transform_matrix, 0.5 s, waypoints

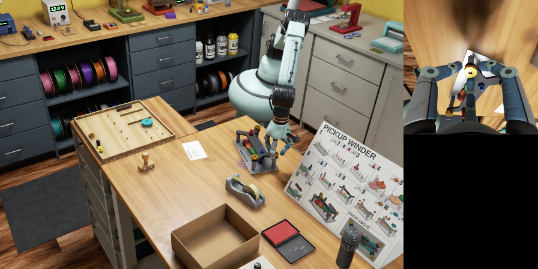R 175 -566 883, -1 1 -100, -82 -58 0, 36, tips 0 -26 146, 22 13 147, -23 13 147. Base. Camera 532 -1816 1824, -40 73 -56, 87 49 1
matrix: 0.578 -0.816 -0.013 0.175 -0.816 -0.578 0.014 -0.566 -0.019 0.003 -1.000 0.883; gripper: 0.036; thumb: 0.000 -0.026 0.146; index: 0.022 0.013 0.147; middle: -0.023 0.013 0.147
base: 0.000 0.000 0.000

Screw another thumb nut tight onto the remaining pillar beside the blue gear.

matrix: 0.577 -0.817 -0.013 0.175 -0.816 -0.577 0.014 -0.566 -0.019 0.003 -1.000 0.883; gripper: 0.007; thumb: 0.000 -0.014 0.144; index: 0.008 0.005 0.143; middle: -0.009 0.005 0.143
